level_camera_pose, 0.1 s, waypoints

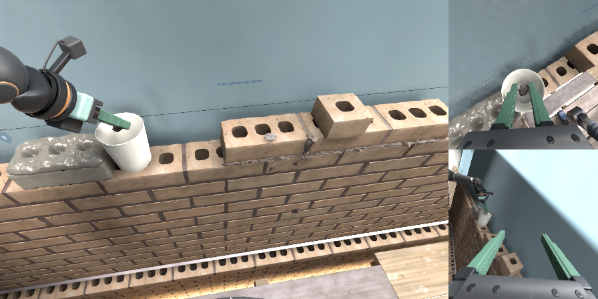R 355 115 266, -80 7 59, 51 -43 74, 80. L -223 336 356, 19 83 53, 94 -1 -33, 25. Camera 1375, 0 76 64, 100 0 0
R589529317420507559551457574080 L444584339519583553594499467025

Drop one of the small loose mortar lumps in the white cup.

L444584339519583553595500467042
